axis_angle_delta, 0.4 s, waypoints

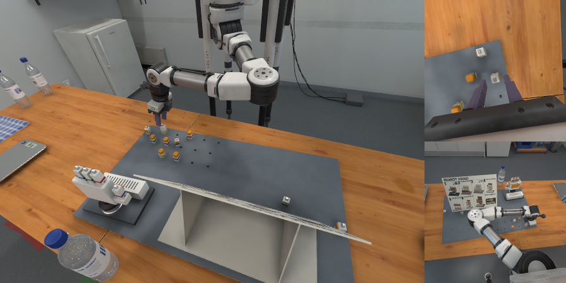R 548 -199 84, 2 -25 -97, -100 -8 0, 38. Base. Camera 1057 318 591, -63 -34 -70, -41 91 -8

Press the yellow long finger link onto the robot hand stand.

position: 0.0 -0.1 -1.8
base: 0.0 0.0 0.0
